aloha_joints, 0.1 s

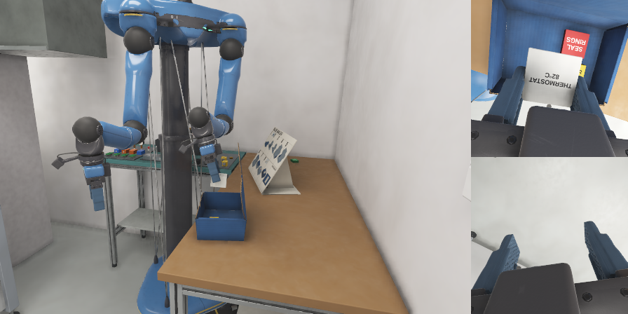R joints 35 10 98 0 -111 -125, 407 -447 143, -4 3 -100, 100 0 -4, 80. L joints -45 16 93 -19 -107 98, 449 -53 174, 23 21 -95, 85 -52 9, 55. Torso joints 842. Base. Camera 1324 -518 507, -82 51 -25, 52 85 3
[-0.780, 0.279, 1.624, -0.328, -1.873, 1.714, 0.59, 0.616, 0.172, 1.704, 0.001, -1.929, -2.188, 0.85, 0.842, 0.000, 0.000, 0.000]

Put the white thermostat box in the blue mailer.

[-0.751, 0.262, 1.507, -0.347, -1.798, 1.710, 0.53, 0.616, 0.172, 1.704, 0.001, -1.929, -2.188, 0.85, 0.842, 0.000, 0.000, 0.000]
